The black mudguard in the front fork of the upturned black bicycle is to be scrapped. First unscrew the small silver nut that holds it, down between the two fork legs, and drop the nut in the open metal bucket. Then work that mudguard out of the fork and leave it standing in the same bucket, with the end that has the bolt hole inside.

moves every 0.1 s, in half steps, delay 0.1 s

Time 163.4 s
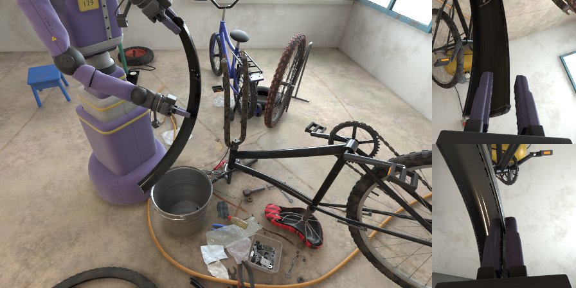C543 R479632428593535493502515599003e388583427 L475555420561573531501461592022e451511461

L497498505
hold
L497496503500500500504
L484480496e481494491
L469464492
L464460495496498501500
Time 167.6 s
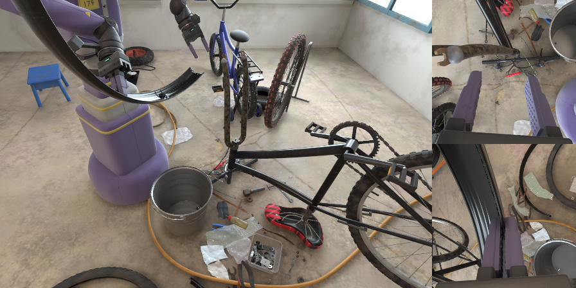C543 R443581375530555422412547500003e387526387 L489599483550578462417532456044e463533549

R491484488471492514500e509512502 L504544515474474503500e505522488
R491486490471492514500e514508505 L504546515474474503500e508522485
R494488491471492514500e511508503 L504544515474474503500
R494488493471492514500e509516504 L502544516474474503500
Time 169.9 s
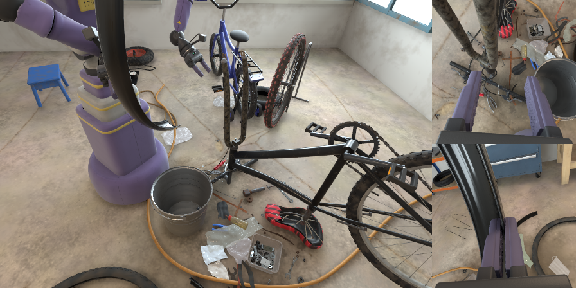C543 R445577368533518407406515470003e392533389 L492622490566562457445501416044e466546541

R527496478
R512496491
hold
hold
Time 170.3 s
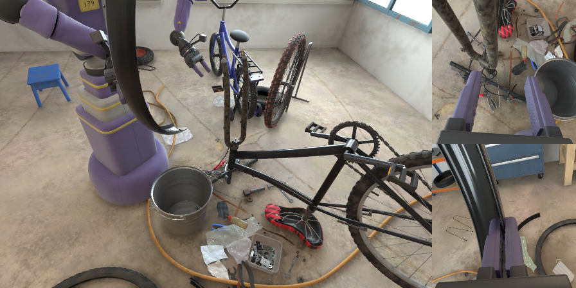C543 R450576364533517407406515469003e393534390 L492622490566562457445501416044e466546541

hold
R498500501 L499502498
R498508501e498520499 L498508499e496512501
R498518501502500499500e493536496 L498516501e492524508
R496526499e492544494 L498524501501500502500e494532508
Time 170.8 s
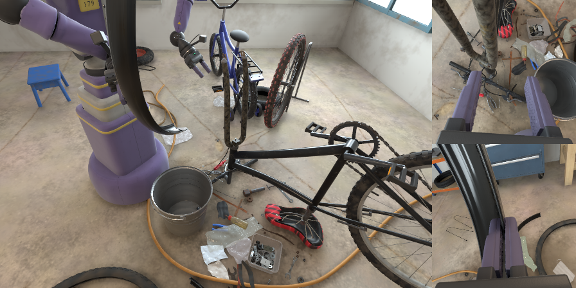C543 R450577364533518407406515469003e393536389 L492623490566562457445501416044e465548541

R496532499e494552493 L498532501e495540505
R498540501e496560495 L498542501e497548503
R498548501e499564496 L498548501e498554501
R498550501e499564496 L498548501e498554501
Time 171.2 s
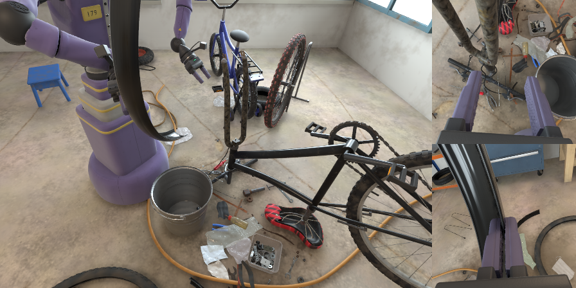C543 R450587364533518407406515469003e391550388 L492633490565563457445500416044e464559543

R498546501e499560496 L496546501e500550500
R496540501e498554494 L498542501e500546500
R496538501e498552494 L498538501e500544500
R498540501e501552496 L498540501e502544499
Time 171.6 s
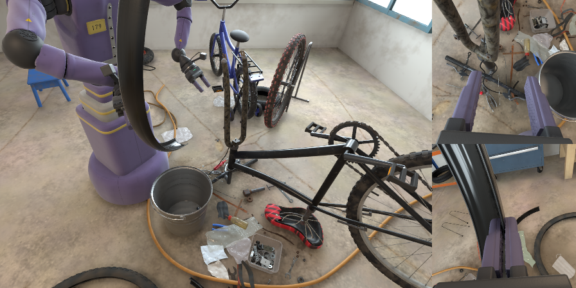C543 R450596364533518407406515469003e390560387 L492642490565563457445500416044e463567544

R498540501e501554496 L498542501e501544498
R498538501e501552496 L498538501e502542499
R498540501e501552496 L498538501e502542499
R498538499e501550496 L498538501e502542499
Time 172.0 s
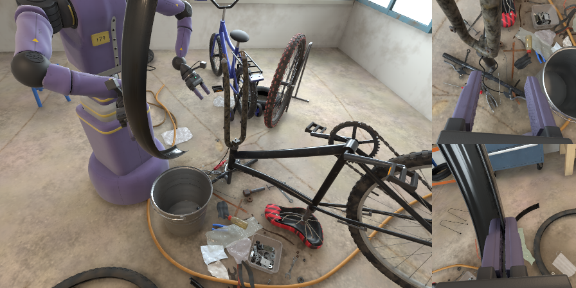C543 R450605364533518407406515469003e390571385 L492651490565563457445500416044e464576544

R498536499e500548494 L498536501e502540499
R498538501e501552496 L498538501e504542499
R496540501e501554496 L498542501e503544497
R496538501e501552496 L498538501e502542499
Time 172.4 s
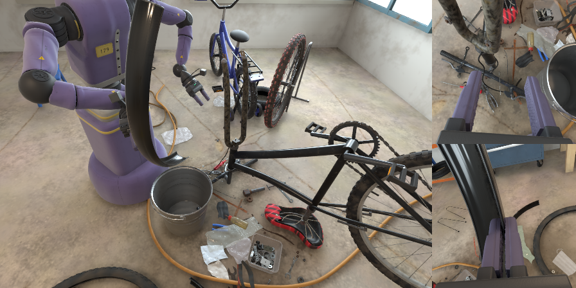C543 R450616364533518407406515469003e389585384 L492661490565563457445500416044e464588544

R498538501e501552496 L498538501e502542499
R498538501e501552496 L498540501e503542497
R498536501e501552496 L498538501e503542497
R498536501e501550496 L498536501e504540499
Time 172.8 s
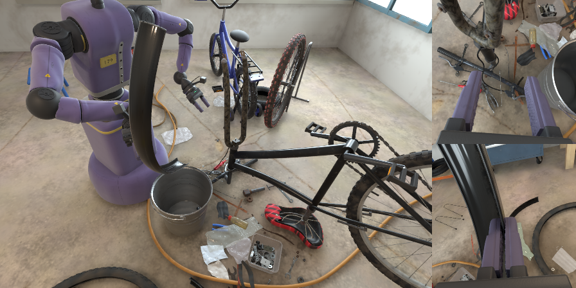C543 R450624364533518407406515469003e389593383 L492669490565563457445500416044e464595544

R498538501e501552496 L498538501e503542497
R498536501e501554496 L498538501e503542497
R498538501e499556496 L498540501e504544499
R498540501e499558498 L500540500e502544499
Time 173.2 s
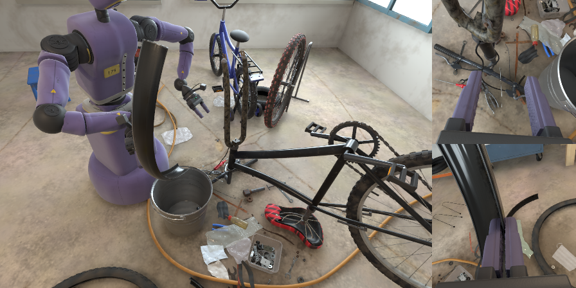C543 R450633364533518407406515469003e388608381 L492679490565563457445500416044e465606544

R498536501e499556498 L500536500e502540499
R498526501e499552496 L498528501e504534499
R498516501e499544496 L498520501e504526501
R498508501e498532501 L500510500
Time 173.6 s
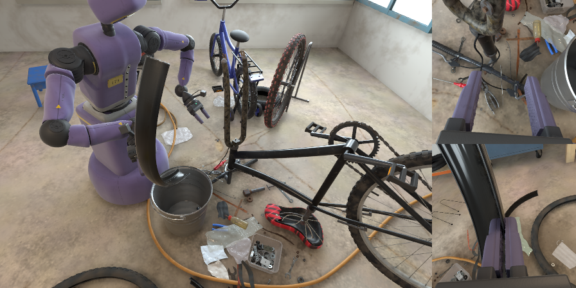C543 R450641364533518407406515469003e387619381 L492686490565563457445500416044e466613544

Re497518505 L501502502499500498500
hold
hold
R498500501499500498500
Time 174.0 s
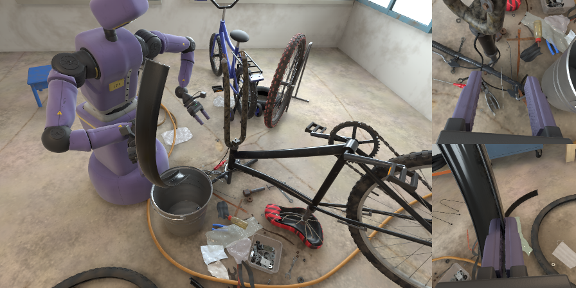C543 R450641364533518407406515469003e387621381 L492687490566562457445500416044e466613544

hold
L505504496499496496500
L521516486495488489500
L537526477491480482504
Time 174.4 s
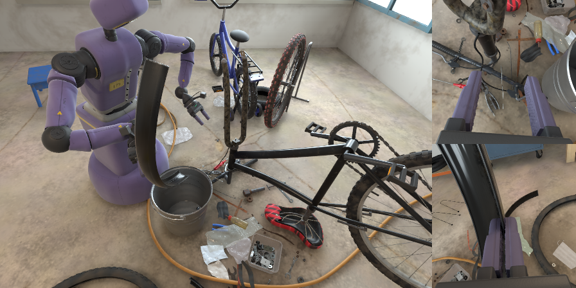C543 R450641364533518407406515469003e387621381 L493688489568560458447501415044e465617543

L543530474490476478500
L543530474490476480500
L543530474490476480500
L541528476490476480505
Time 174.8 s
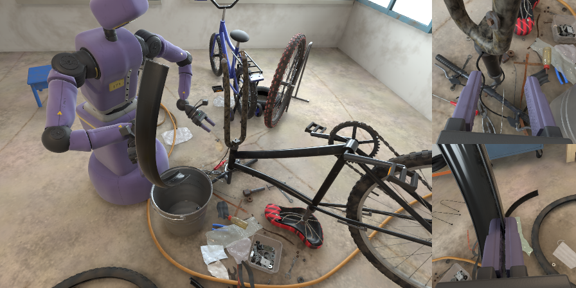C543 R450641364533518407406515469003e387621381 L503695484583546467463501407044e460633535

L538524479491480484505
L536520482495486489505
L534516487498492494500
L533512491499496498497
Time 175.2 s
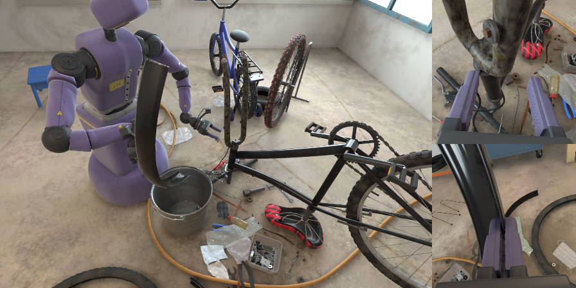C543 R450641364533518407406515469003e387621381 L511700480590535476474500403049e458641526

L533510491
L533510491
L531510492
L525508493
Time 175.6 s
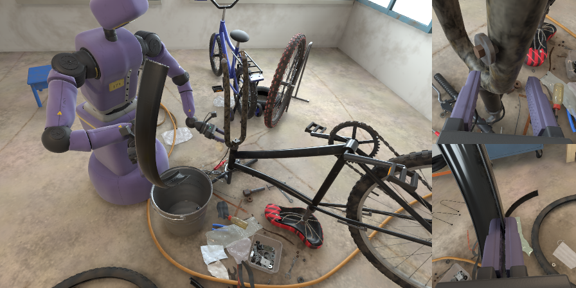C543 R450641364533518407406515469003e387621381 L519704477591534477476500403046e460644519

L514504496
hold
hold
L499498502500500500460
L499498502500500500460
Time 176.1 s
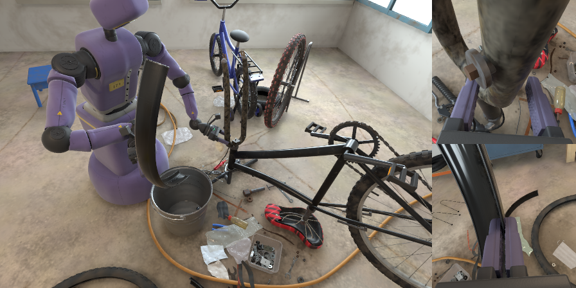C543 R450641364533518407406515469003e387621381 L522705477591534477476500403046e460644517

L498498501500500500460
L498498501500500500467
hold
hold
hold
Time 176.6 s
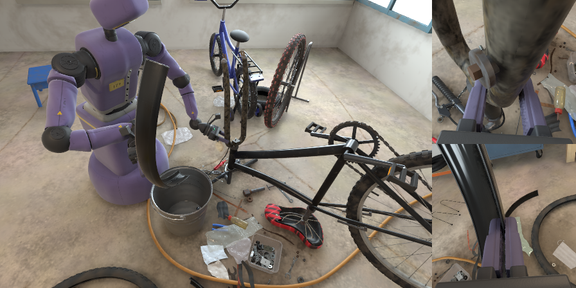C543 R450641364533518407406515469003e387621381 L522705477591535477476499403030e460644517

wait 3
L501498504501502498500
L505498509502504499500
L510498514502504499500
L511500518502504499500
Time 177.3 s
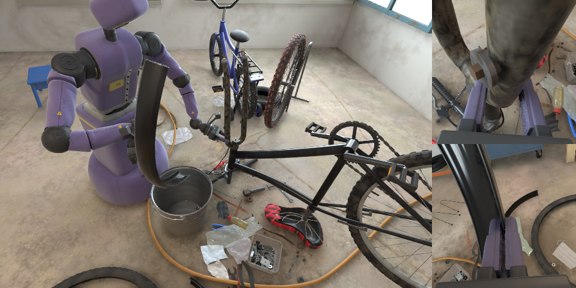C543 R450641364533518407406515469003e386621381 L523704477591534474473498404030e461644517

L512502520
L513504525506502500500
L515506531
L516508535
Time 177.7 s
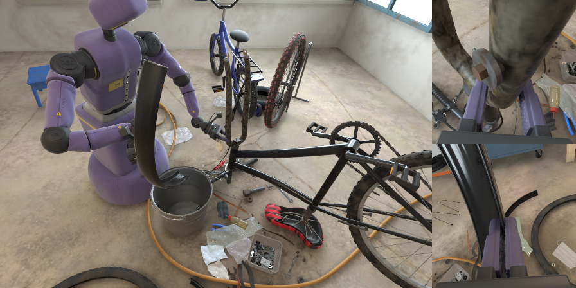C543 R450642363533518407406515469003e387621381 L524704477589533470469497405030e461643518

L514510536508496500500
R501496504 L501500502500500500500
R501496504
hold
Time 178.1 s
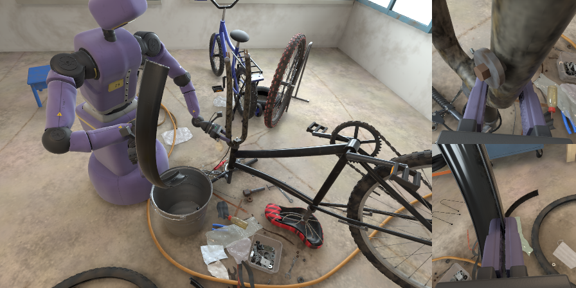C543 R451642364534518408406515469003e387621381 L524704477589533468468495405029e461643518

R493496498 L504496507
hold
R496498499 L501498504
R496498499 L501494502
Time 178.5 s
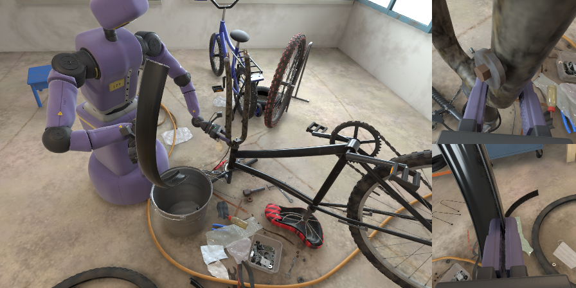C543 R450642364533518407406515469003e387621381 L524704477589533468468495405029e461643519

L498492501
L498488499
L497484497
L496482495
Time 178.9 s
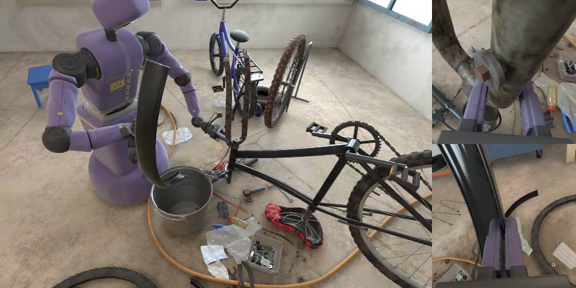C543 R450642364533518407406515469003e386621381 L524704477589534469469495405029e461643520

L498480494501500498500
L501480496
L505480495501500498500
L507478494
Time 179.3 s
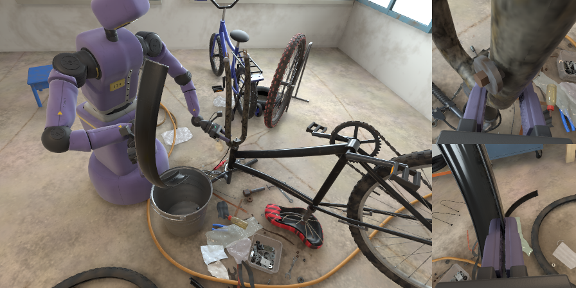C543 R450641364533517407406515469003e386621381 L523703477589535470469495405029e461642520

L507478494503500497500
L507480494503500497500
R498498501 L507482494
L507484494503500497500
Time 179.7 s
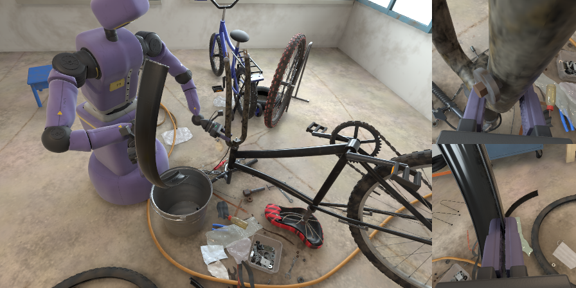C543 R450641364533518407406515469003e386621381 L524701476588536470469496405030e462641521

hold
hold
L510484497
L513482501
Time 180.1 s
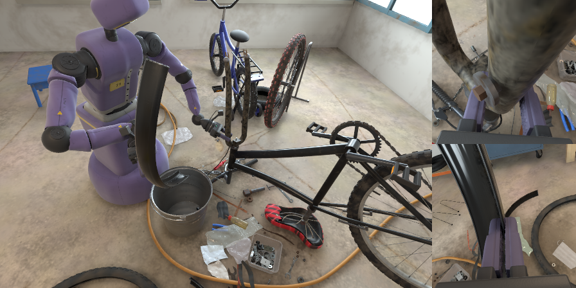C543 R450641364533518407406515469003e386621381 L524701476588537470469496405030e462641522

L515482502
L516482504
L516482504
L516482504
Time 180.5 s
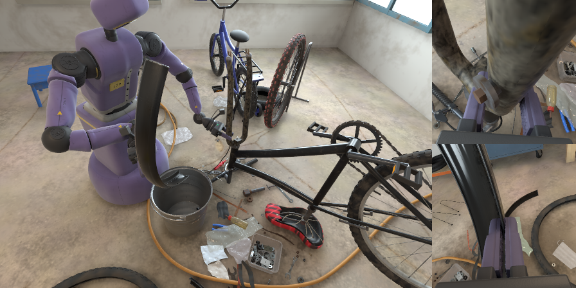C543 R450641364533518407406515469003e386621381 L526700477588536470469496405030e463640522

L514482505
L514482505
hold
L506484500
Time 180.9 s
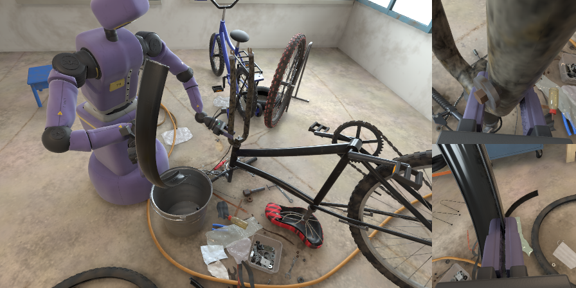C543 R450641364533518407406515469003e386621381 L528699479588536470469496405030e464639523

hold
hold
L505486503501502498500
L508486506501504498500
L511486509
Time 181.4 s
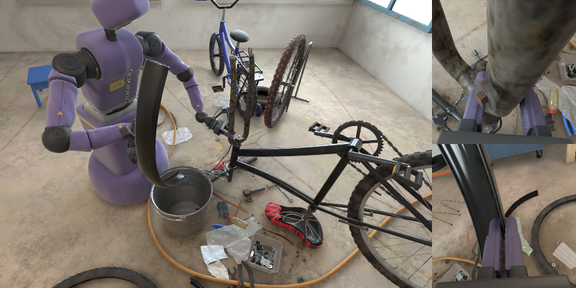C543 R450641364533518407406515469003e386621381 L529699479588537469468495405030e464638524

L511484509503502495500
L511484511503504495500
L509484512
L509484510501502498500
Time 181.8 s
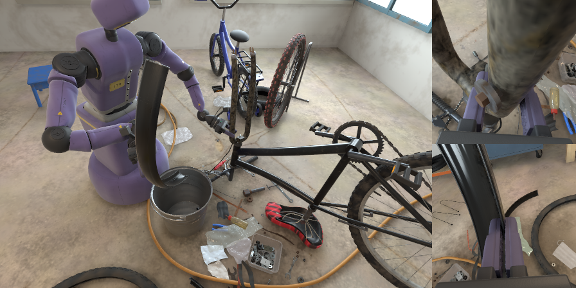C543 R450642364533518407406515469003e386621381 L530698481587536467466496406030e465638524

L505478511501502498500
hold
L501486504
hold
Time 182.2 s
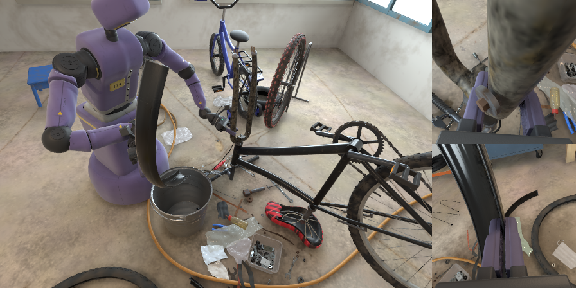C543 R450641364533518407406515469003e386621381 L531697482586536465464495407029e465636526

hold
L502490506503502497500
L505490511
L506490513501502498500
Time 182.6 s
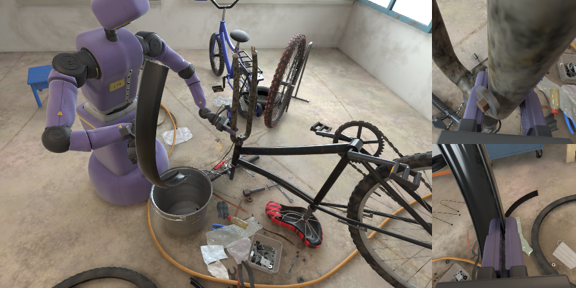C543 R450642364533518407406515469003e386621381 L532697483586536464463496407030e465636526

L506490515501502498500
L507490517
L507490517504502499500
L505490517
